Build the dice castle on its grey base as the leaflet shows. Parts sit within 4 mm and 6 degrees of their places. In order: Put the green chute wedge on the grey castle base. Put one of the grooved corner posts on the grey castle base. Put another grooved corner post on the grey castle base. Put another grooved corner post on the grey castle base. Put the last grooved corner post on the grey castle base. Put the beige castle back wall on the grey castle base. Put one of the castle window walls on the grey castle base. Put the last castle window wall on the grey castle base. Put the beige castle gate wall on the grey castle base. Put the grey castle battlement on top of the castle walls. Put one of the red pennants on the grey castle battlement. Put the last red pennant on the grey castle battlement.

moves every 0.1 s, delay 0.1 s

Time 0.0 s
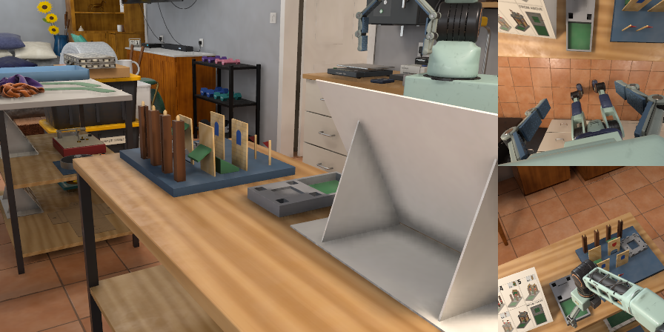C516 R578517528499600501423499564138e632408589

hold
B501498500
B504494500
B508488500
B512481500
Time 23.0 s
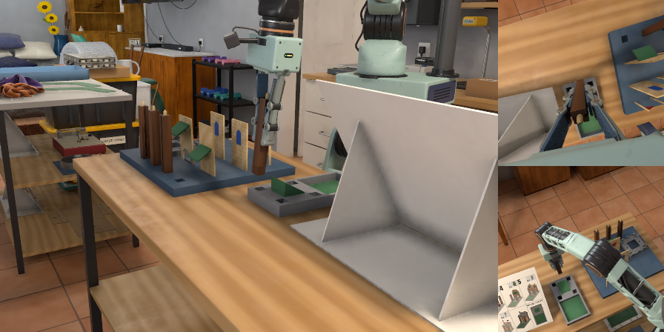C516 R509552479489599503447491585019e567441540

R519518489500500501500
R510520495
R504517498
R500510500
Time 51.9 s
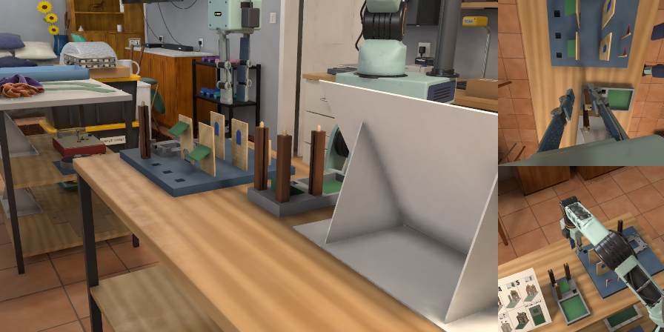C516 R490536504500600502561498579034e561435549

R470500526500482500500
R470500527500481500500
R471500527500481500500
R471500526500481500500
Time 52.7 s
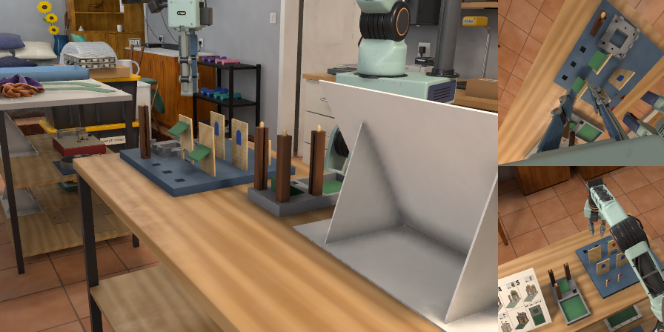C516 R466535525500600502512498599034e543438559

R469500526500482500500
R469500526500481500500
R470501525500481500500
R470502525499481500500
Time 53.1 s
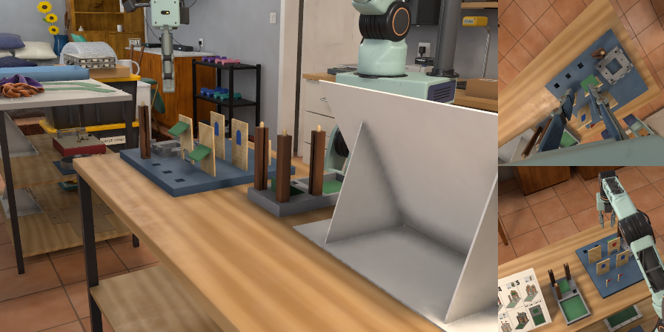C516 R451535537500600502480498598034e532443565

R470503525499481500500
R472505524500483501500
R477508520500486501500
R486511514500490501500
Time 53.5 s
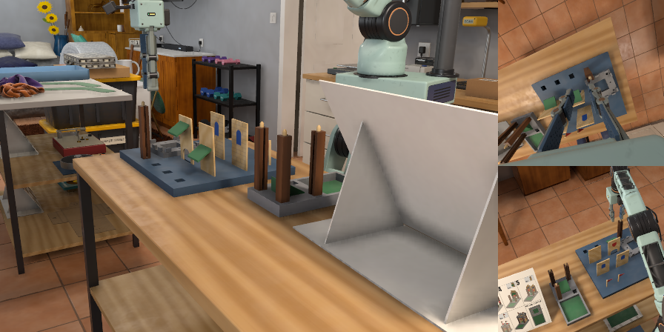C516 R440536546500600501457499590034e522451571

R493513508500495500500
R498508503500498500500
hold
R500500500
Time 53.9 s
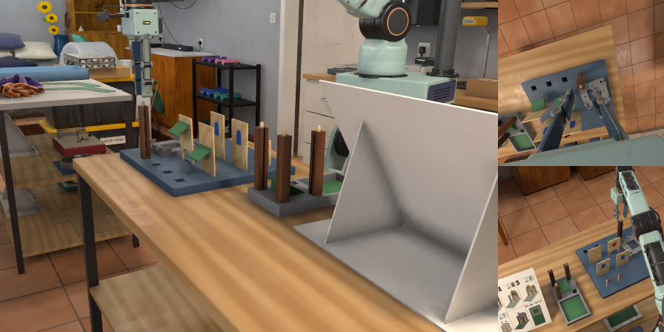C516 R434541552500600501446499584034e518456574

hold
hold
R500507500
R500515499
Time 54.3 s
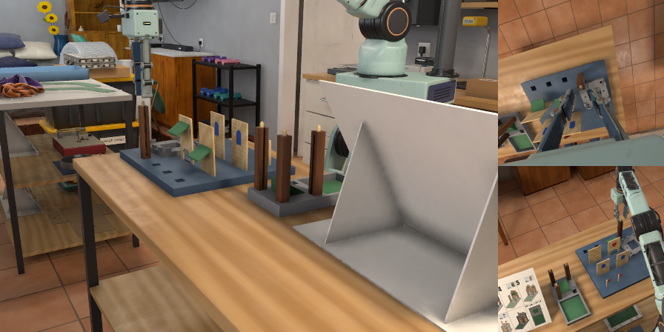C516 R434541552500600501446499584034e518456574

R500524499
R500529500
R500533500
R500533500
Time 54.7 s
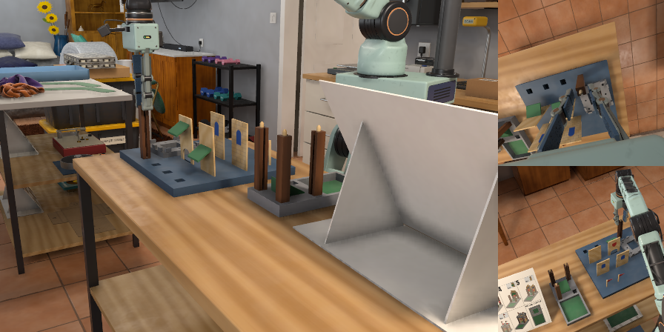C516 R434550552500600501446499584034e517458573

R500530500
R500527500
R500522500
R500516500
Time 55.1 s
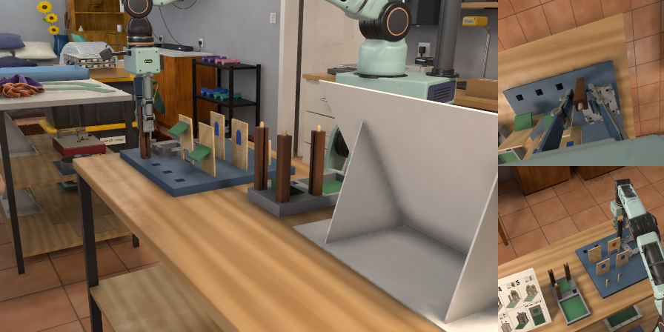C516 R434563552500600501446499584034e515463572

R500508500
hold
hold
R500499500500500501466
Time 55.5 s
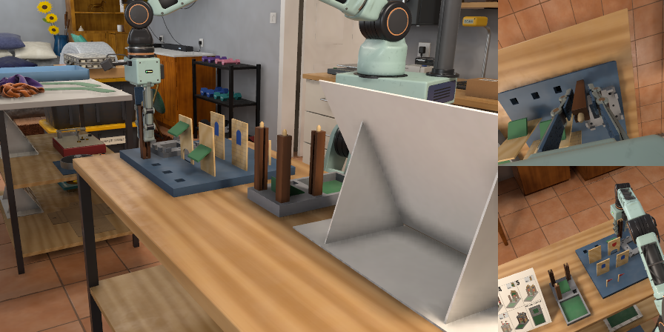C516 R434568552500600501446499584034e514465572

hold
hold
hold
hold
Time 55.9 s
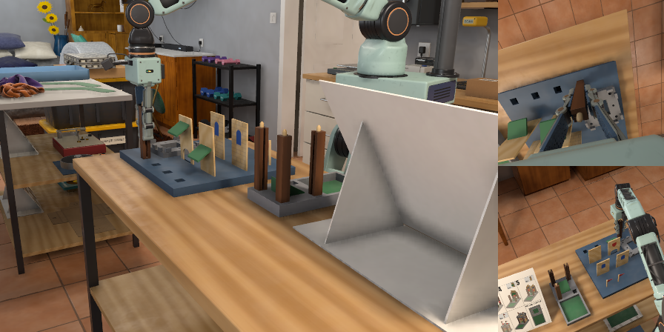C516 R434568552499600501446498584019e515465572

hold
hold
hold
R500489500e502498497
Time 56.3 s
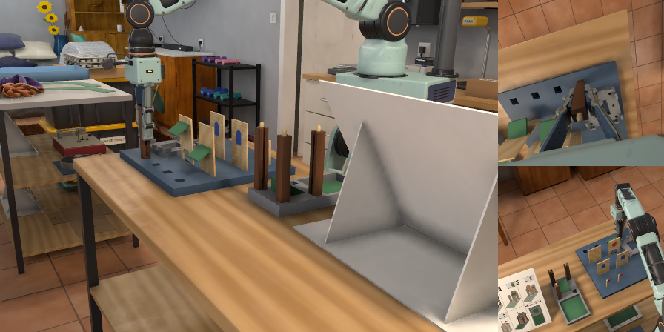C516 R434568552499600501446498584019e515465572

R500477499e505492498
R500463499500502500500e506485501
R501456499500505500500e507481502
R504450499499511500500e510479502
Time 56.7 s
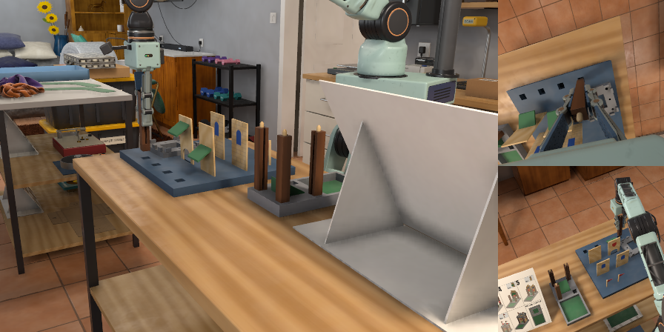C516 R434556551499600501448498585019e517461571

R509448497499516500500e514476501
R519453491499518500500e521470497
R530463483499519499500e528466492
R538476477499519499500e533467489
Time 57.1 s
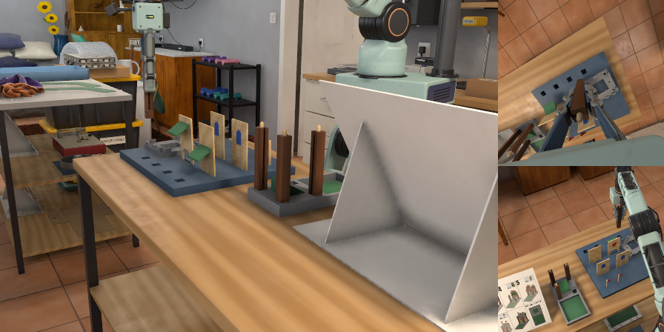C516 R440536549498600499469500595019e524449572

R542485474499518499500e536469488
R545493473499518499500e536473489
R547496473498519499500e537475491
R547497474498518499500
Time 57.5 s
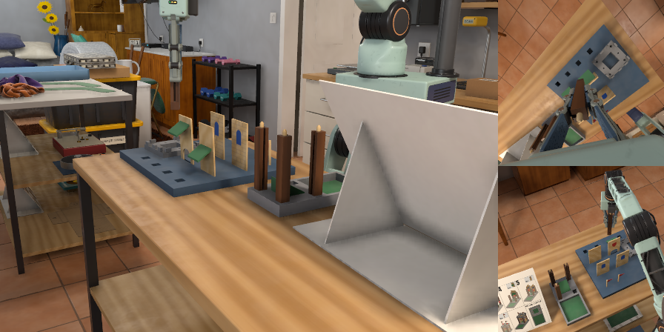C516 R459530538498600498497502600019e539435567

R547497474498518499500
R547498474499518499500
R547499473499518498500
R548498473499519498500
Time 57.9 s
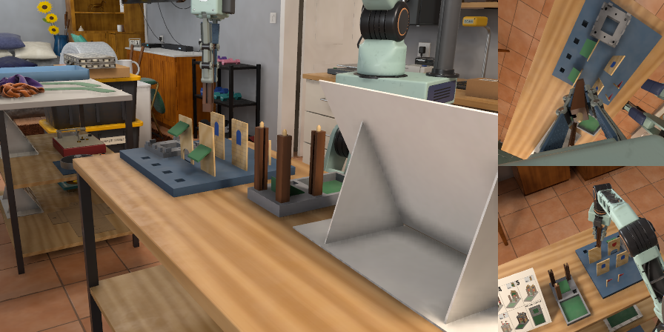C516 R479529527498600495524505597019e555426565

R549497473498519498500
R549497474498519499500
R548498475498518499500
R547502475498518498500
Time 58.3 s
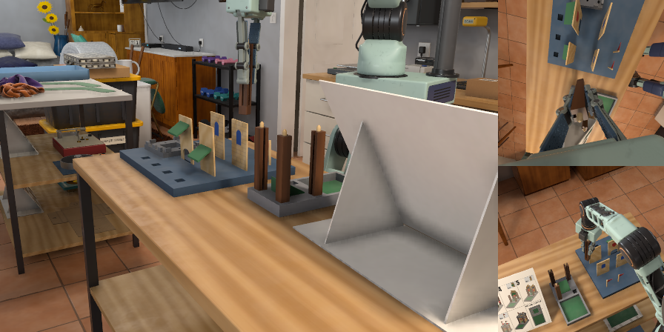C516 R500528516498600493551507586019e569420566

R544507475498518498500
R540519476498519498500
R535531479498519498500
R523542487498517498500
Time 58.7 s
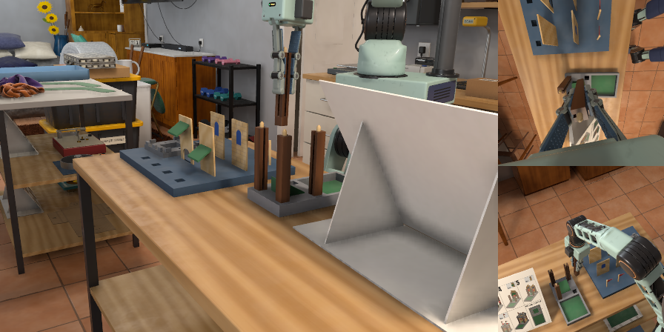C516 R519534506498600491572508569019e578418565

R513547494498515498500
R505543499498510499500
R500536501499506500500
R499528501
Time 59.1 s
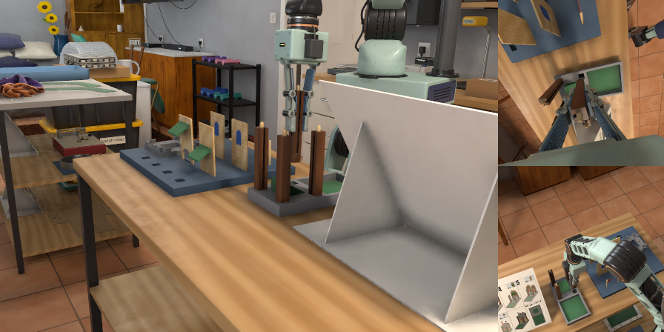C516 R524551504498599490584507554019e579423557

R499520500
R499510500
R500503500
hold
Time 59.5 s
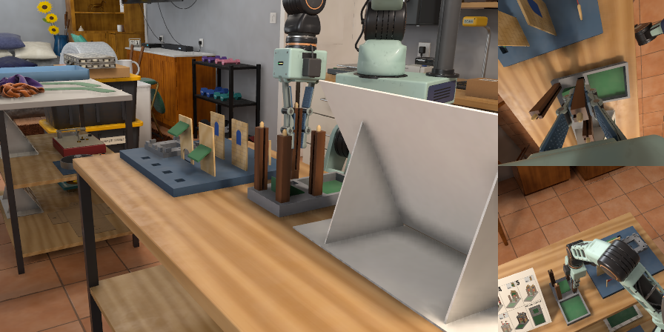C516 R524560504498599489585508552019e576427552

hold
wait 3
R500501500
R500503500
R500505499
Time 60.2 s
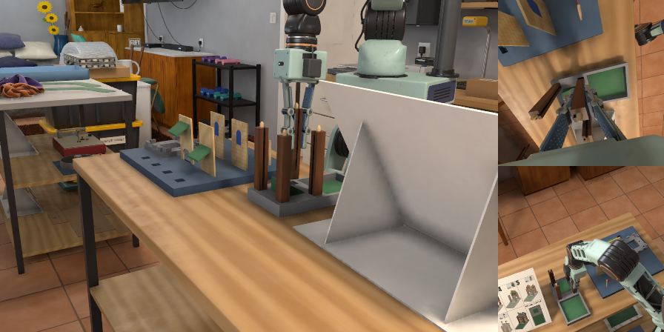C516 R524560504498599489585508553019e576427552

R500506499
R500505500
R500503500499500500500
R500502501
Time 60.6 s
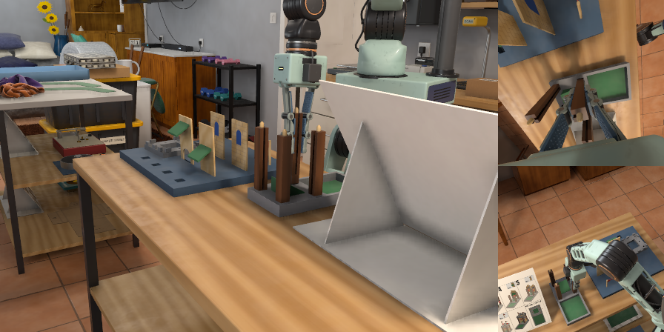C516 R524562504498599489585508553019e575428551

R501501502
R501501503
R502502504
R502502504
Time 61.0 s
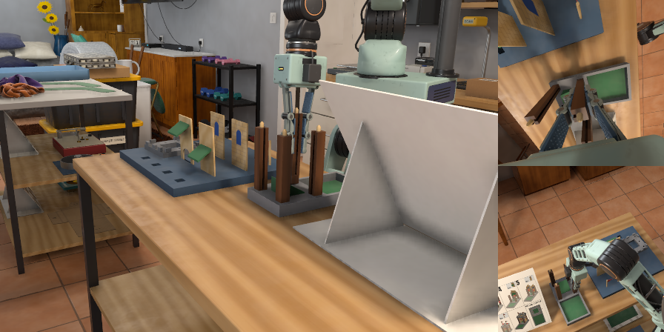C516 R524562504498599488585508552019e575427552

R502502502502500499500
R501503499505500498500
R500504497506500498500
R500504497506500498500
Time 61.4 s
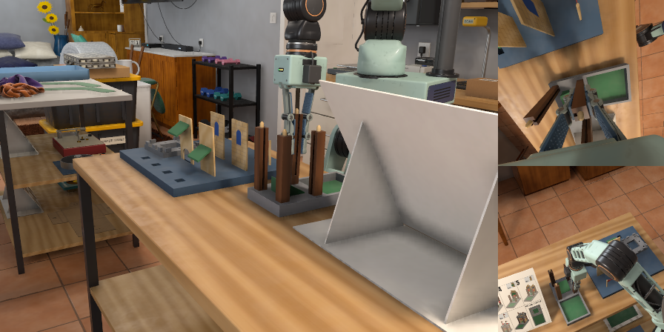C516 R524563504498599490585507553019e575428551

R500503497505500498500
R500503496504500499500
R500504496504500499500
R499504496504500499500
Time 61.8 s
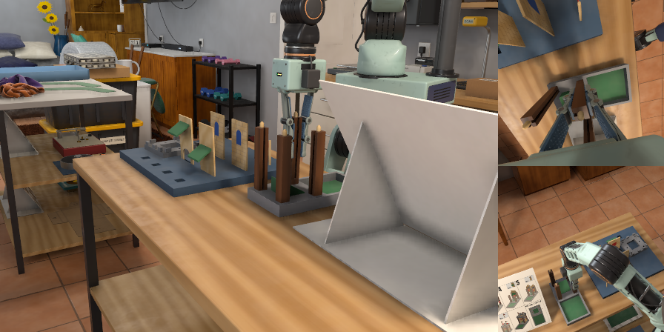C516 R523564503499600498585501553019e576432546

R499505497
R500505498
R500505499500500500500
R500505499
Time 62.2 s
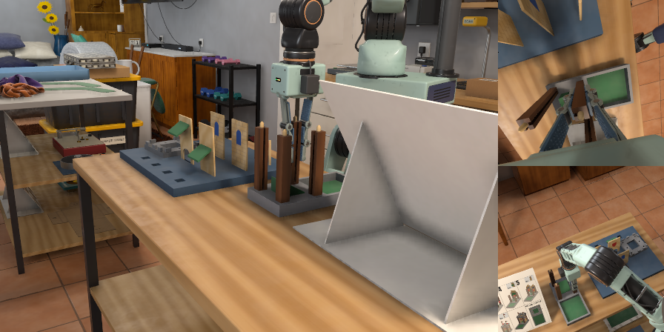C516 R523566502500600502585499553019e576435543

R500504499
hold
hold
R500500500500500500500
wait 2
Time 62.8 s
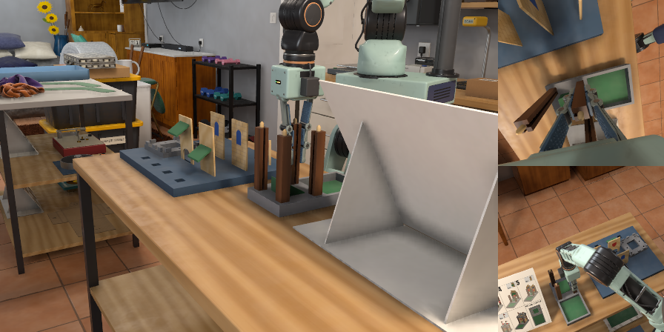C516 R523567502500600503585498553019e576436542

hold
R500500500500500500515
R500500500500500500513
hold
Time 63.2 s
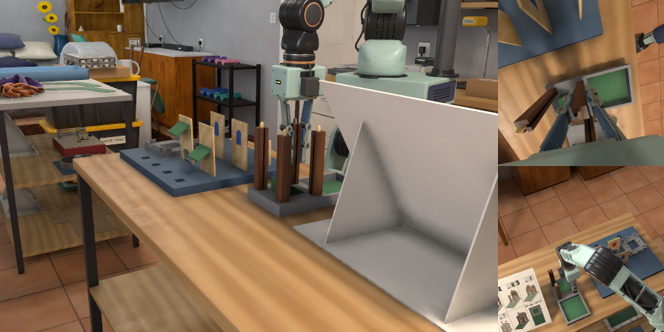C516 R523567502500600503585498553023e576436542

hold
hold
hold
R500491499
R501479499499500500500
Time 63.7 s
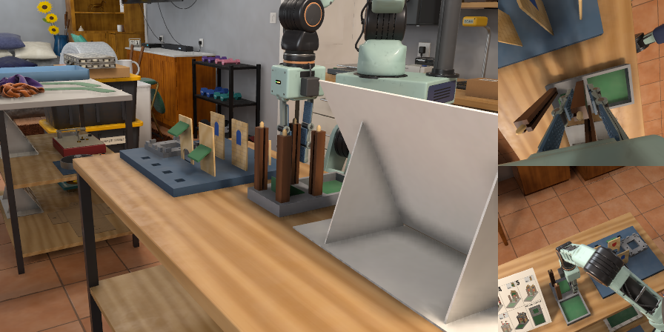C516 R523567502500600502585499553032e576436542

R500465499
R500455500500500499488
R498449499
R493452502
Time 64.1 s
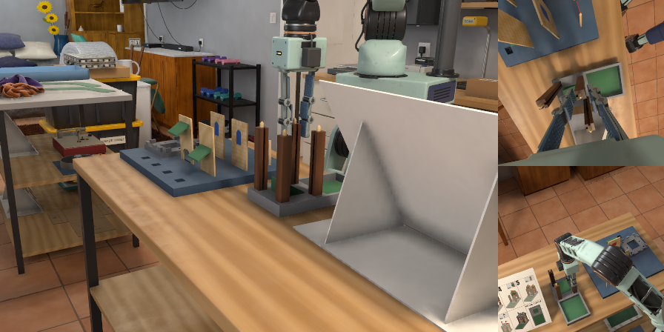C516 R523553502500600501585499553032e578430548

R477466511
R461485519501500499500
R452498522
R451504522500499499500
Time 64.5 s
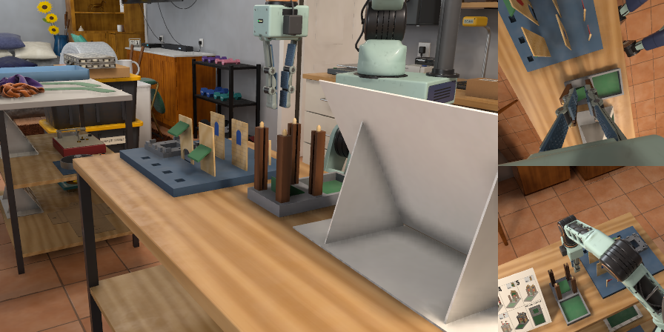C516 R514539506501600502585498553020e576426554

R453507522500499499500
R452508521
R453508521500500499500
R457508521
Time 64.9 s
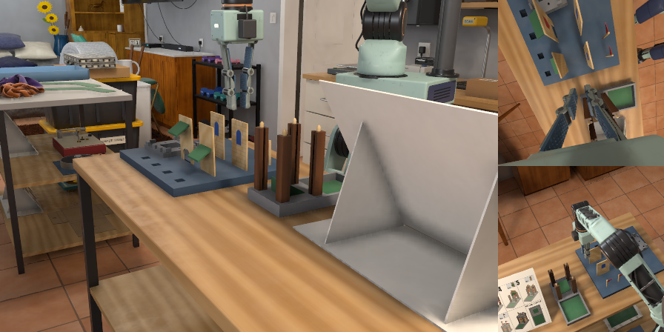C516 R491541516503600502584496554020e562431552

R464510518500499500500
R472513513
R483515508
R492514504
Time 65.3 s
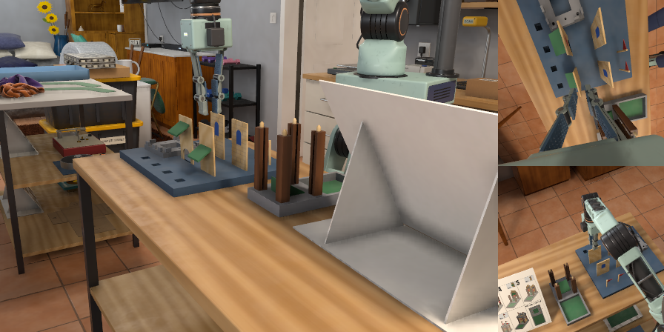C516 R477545522504600502584495555020e550438552

hold
R499502500
R500500500
hold
hold
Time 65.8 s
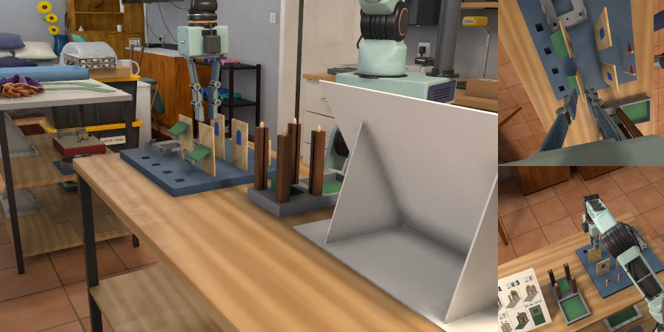C516 R475549523504600502584496555020e548440551

R500508500
R499517499
R500525500
R501527500
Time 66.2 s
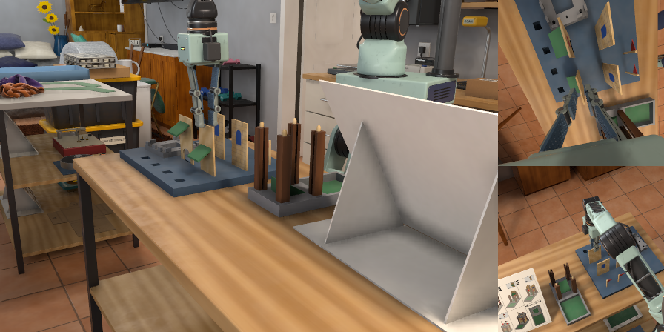C516 R475554523504600503584496555020e547442550

R502525501
R501518500
R500509500
hold
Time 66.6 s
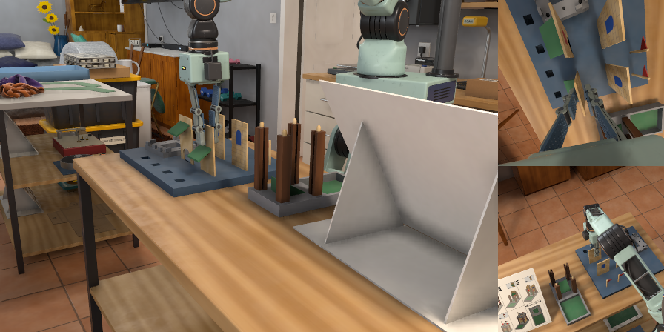C516 R475563523504600503584495555020e545446548

hold
R500500500500500500480
R500500500
hold
hold
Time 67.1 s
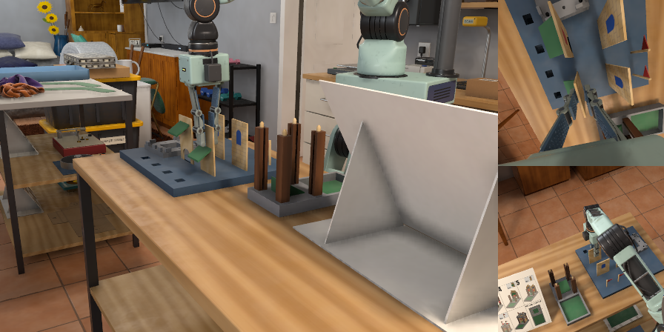C516 R475564523504600503584495555018e545446548

hold
hold
hold
hold
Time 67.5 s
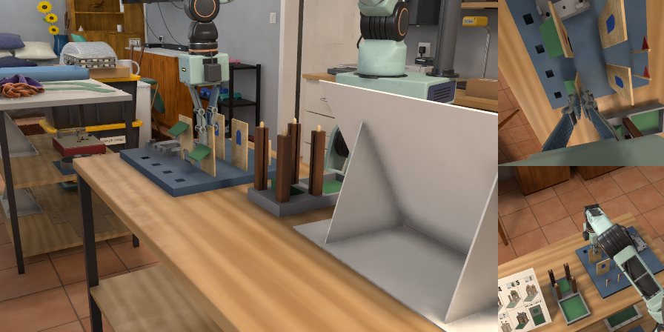C516 R475564523504600502584496555002e545446548

R500489500
R501478499500499500500
R503472497500494500500
R506473495500487500500
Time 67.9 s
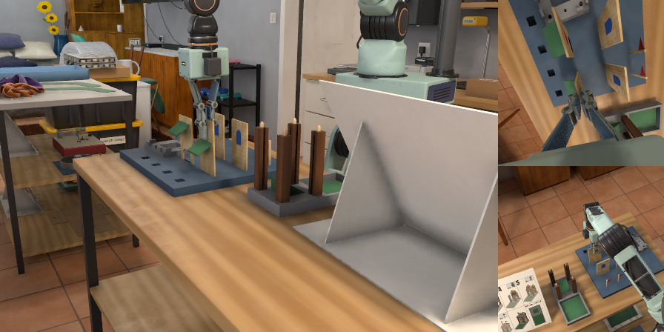C516 R475560523504600502583496555002e546444549

R507478492500483499500
R508483492500482499500
R507487491499481499500
R508487491499480500500
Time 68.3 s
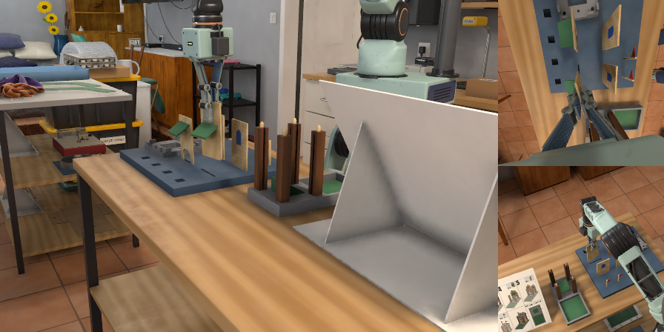C516 R478549520503600503569496573002e549439552

R507488492500481500500
R508489491500481500500
R507490491499481499500
R508491492499481499500
